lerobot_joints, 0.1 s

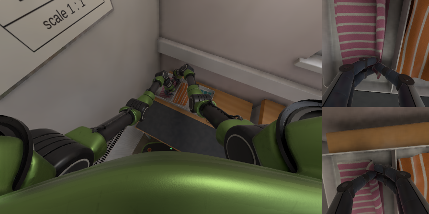R joints 1 36 43 38 -54 98, 740 -194 32, 19 -9 -98, -50 -87 -2, 0, tips 0 -7 143, 12 5 145, -12 6 146. L joints -26 37 43 40 -80 77, 591 -105 34, 8 -3 -100, -50 -87 -1, 0, tips 0 7 143, 12 -6 145, -12 -6 145. Torso joints 698. Base. Head -3 66. Camera 95 -4 877, 40 -2 -91, -5 -100 0
{"right_j1.pos": 1.4, "right_j2.pos": 36.0, "right_j3.pos": 42.7, "right_j4.pos": 38.3, "right_j5.pos": -53.7, "right_j6.pos": 97.9, "right_grip.pos": 0, "right_thumb_x.pos": 0.0, "right_thumb_y.pos": -6.5, "right_thumb_z.pos": 143.2, "right_index_x.pos": 11.5, "right_index_y.pos": 5.3, "right_index_z.pos": 145.2, "right_middle_x.pos": -11.5, "right_middle_y.pos": 5.9, "right_middle_z.pos": 145.5, "left_j1.pos": -26.1, "left_j2.pos": 36.9, "left_j3.pos": 42.5, "left_j4.pos": 40.0, "left_j5.pos": -80.4, "left_j6.pos": 77.1, "left_grip.pos": 0, "left_thumb_x.pos": 0.0, "left_thumb_y.pos": 6.6, "left_thumb_z.pos": 142.9, "left_index_x.pos": 11.5, "left_index_y.pos": -6.1, "left_index_z.pos": 145.0, "left_middle_x.pos": -11.5, "left_middle_y.pos": -6.0, "left_middle_z.pos": 144.8, "t1.pos": 697.6, "forward.pos": 0.0, "left.pos": 0.0, "turn_left.pos": 0.0, "pan.pos": -3.1, "tilt.pos": 66.0}

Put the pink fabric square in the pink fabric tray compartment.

{"right_j1.pos": 1.5, "right_j2.pos": 36.0, "right_j3.pos": 42.9, "right_j4.pos": 38.2, "right_j5.pos": -53.9, "right_j6.pos": 98.1, "right_grip.pos": 0, "right_thumb_x.pos": 0.0, "right_thumb_y.pos": -5.5, "right_thumb_z.pos": 142.2, "right_index_x.pos": 11.5, "right_index_y.pos": 5.3, "right_index_z.pos": 144.3, "right_middle_x.pos": -11.5, "right_middle_y.pos": 4.9, "right_middle_z.pos": 144.5, "left_j1.pos": -26.1, "left_j2.pos": 36.9, "left_j3.pos": 42.6, "left_j4.pos": 40.0, "left_j5.pos": -80.5, "left_j6.pos": 77.2, "left_grip.pos": 0, "left_thumb_x.pos": 0.0, "left_thumb_y.pos": 5.6, "left_thumb_z.pos": 142.9, "left_index_x.pos": 11.5, "left_index_y.pos": -6.1, "left_index_z.pos": 144.0, "left_middle_x.pos": -11.5, "left_middle_y.pos": -6.9, "left_middle_z.pos": 144.8, "t1.pos": 697.6, "forward.pos": 0.0, "left.pos": 0.0, "turn_left.pos": 0.0, "pan.pos": -3.1, "tilt.pos": 65.9}
